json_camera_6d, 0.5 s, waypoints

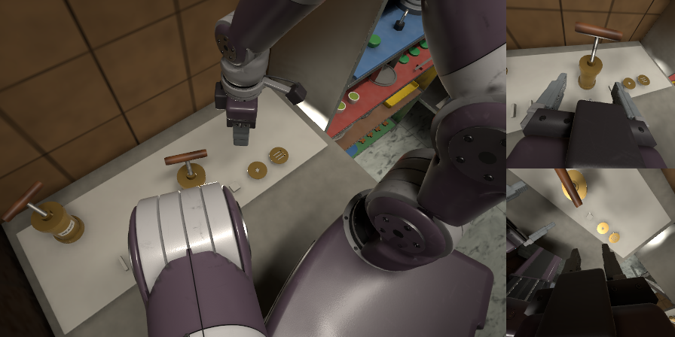R -23 -77 626, -5 46 89, 3 -89 46, 42. L -119 82 678, -26 -55 80, 96 -22 17, 86. Base. Camera 822, 5 -46 -89
{"right": {"position": [-0.023, -0.077, 0.626], "rotation": [-0.998, -0.054, -0.029, 0.034, -0.889, 0.457], "gripper": 0.042}, "left": {"position": [-0.119, 0.082, 0.678], "rotation": [-0.080, -0.809, -0.582, 0.961, -0.217, 0.169], "gripper": 0.086}, "base": [0.000, 0.000, 0.000]}

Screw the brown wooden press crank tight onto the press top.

{"done": true}
